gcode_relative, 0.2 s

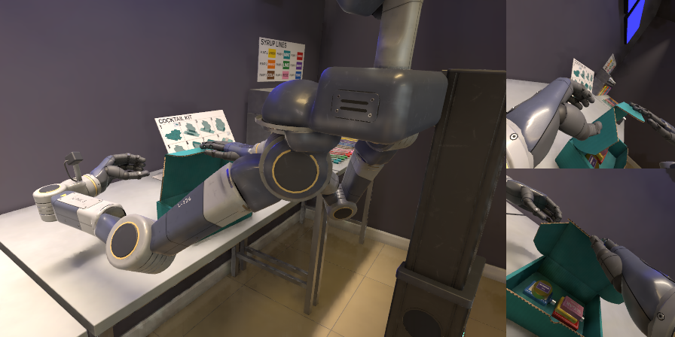R 475 -9 1060, 55 7 -83, 82 13 56, 29, tips 56 104 74, 27 142 98, 5 153 102, -18 144 98, -40 121 87. L 604 174 1083, -33 -94 -12, -88 35 -32, 39, tips 15 -20 124, 21 -74 125, 4 -74 125, -12 -74 122, -27 -76 109. Base. Camera -174 609 1368, 62 -72 -31, -75 -66 4

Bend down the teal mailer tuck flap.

T1 G91 G1 X-1.1 Y0.4 Z-8.4 A0.0 B0.0 C0.0 S29.1
T1 M100 (little) 0.3 1.3 -0.7
T2 G91 G1 X0.0 Y0.1 Z-0.3 A0.0 B0.0 C0.0 S39.2
